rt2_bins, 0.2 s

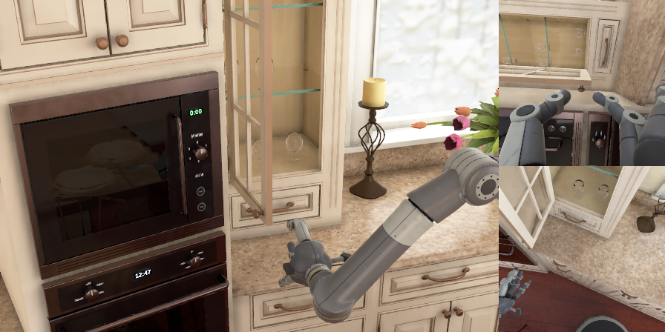R 781 92 1181, 49 -87 0, 0 0 -100, 40, tips 0 -33 176, 30 124 157, 0 30 178, -30 124 157. Camera 536 1446 1972, 23 -89 -39, -97 -25 -2

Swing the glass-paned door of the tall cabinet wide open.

1 128 128 128 128 128 128 188 128 128 128 128 128 128 128 128 128 128 128 128
